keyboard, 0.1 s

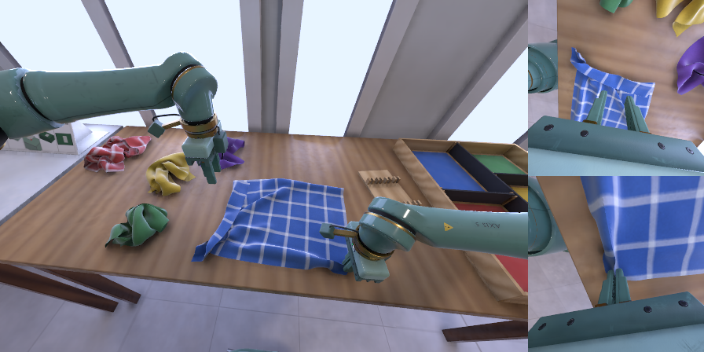R 212 476 156, 0 100 0, 8 0 100, 2. L -126 313 321, 0 100 0, 9 0 100, 32. Base. Head 5 45. Camera 494, 0 71 71, 100 0 0

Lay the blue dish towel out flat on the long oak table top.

R> x2 L> a1 f2 s3 e1 x2
